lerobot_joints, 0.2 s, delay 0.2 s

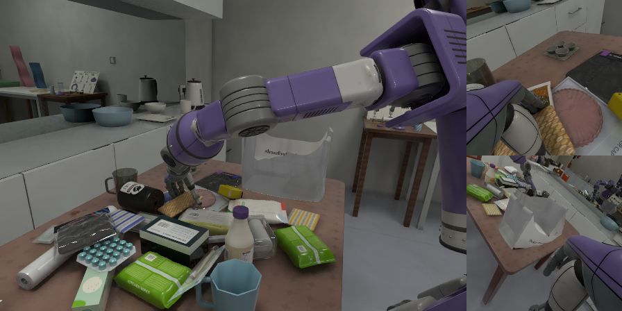R joints 89 68 -45 81 111 -91 -55, 480 -364 304, -5 2 -100, 36 93 0, 31, tips 15 15 124, 15 79 125, 6 43 74, -10 40 66. L joints 81 73 -88 67 125 -27 -11, 503 483 53, 0 -36 -93, -97 -21 9, 96, tips 15 9 124, 21 -104 125, 4 -105 126, -12 -104 122. Torso joints 446. Base. Camera -292 747 465, 84 -44 -31, -45 -89 4
{"right_j1.pos": 88.7, "right_j2.pos": 68.3, "right_j3.pos": -45.1, "right_j4.pos": 80.9, "right_j5.pos": 110.6, "right_j6.pos": -91.4, "right_j7.pos": -55.2, "right_grip.pos": 33, "right_thumb_x.pos": 14.9, "right_thumb_y.pos": 14.6, "right_thumb_z.pos": 124.2, "right_index_x.pos": 14.6, "right_index_y.pos": 78.9, "right_index_z.pos": 125.4, "right_middle_x.pos": 6.5, "right_middle_y.pos": 43.2, "right_middle_z.pos": 73.9, "right_ring_x.pos": -9.9, "right_ring_y.pos": 40.3, "right_ring_z.pos": 65.6, "left_j1.pos": 80.8, "left_j2.pos": 73.5, "left_j3.pos": -88.1, "left_j4.pos": 66.9, "left_j5.pos": 124.6, "left_j6.pos": -27.2, "left_j7.pos": -11.4, "left_grip.pos": 100, "left_thumb_x.pos": 15.2, "left_thumb_y.pos": 9.0, "left_thumb_z.pos": 124.0, "left_index_x.pos": 21.0, "left_index_y.pos": -104.0, "left_index_z.pos": 124.8, "left_middle_x.pos": 4.4, "left_middle_y.pos": -104.8, "left_middle_z.pos": 125.5, "left_ring_x.pos": -12.4, "left_ring_y.pos": -103.6, "left_ring_z.pos": 121.6, "t1.pos": 445.6, "forward.pos": 0.0, "left.pos": 0.0, "turn_left.pos": 0.0}

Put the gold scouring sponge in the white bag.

{"right_j1.pos": 88.8, "right_j2.pos": 68.3, "right_j3.pos": -45.1, "right_j4.pos": 80.9, "right_j5.pos": 110.6, "right_j6.pos": -91.4, "right_j7.pos": -55.1, "right_grip.pos": 33, "right_thumb_x.pos": 14.9, "right_thumb_y.pos": 14.4, "right_thumb_z.pos": 124.2, "right_index_x.pos": 14.6, "right_index_y.pos": 79.0, "right_index_z.pos": 125.5, "right_middle_x.pos": 6.5, "right_middle_y.pos": 43.3, "right_middle_z.pos": 73.7, "right_ring_x.pos": -9.9, "right_ring_y.pos": 40.3, "right_ring_z.pos": 65.7, "left_j1.pos": 80.9, "left_j2.pos": 72.5, "left_j3.pos": -87.7, "left_j4.pos": 65.5, "left_j5.pos": 124.9, "left_j6.pos": -27.8, "left_j7.pos": -11.9, "left_grip.pos": 89, "left_thumb_x.pos": 15.2, "left_thumb_y.pos": 3.1, "left_thumb_z.pos": 124.6, "left_index_x.pos": 21.0, "left_index_y.pos": -100.0, "left_index_z.pos": 125.3, "left_middle_x.pos": 4.0, "left_middle_y.pos": -98.4, "left_middle_z.pos": 125.5, "left_ring_x.pos": -12.3, "left_ring_y.pos": -96.7, "left_ring_z.pos": 121.5, "t1.pos": 445.5, "forward.pos": 0.0, "left.pos": 0.0, "turn_left.pos": 0.0}
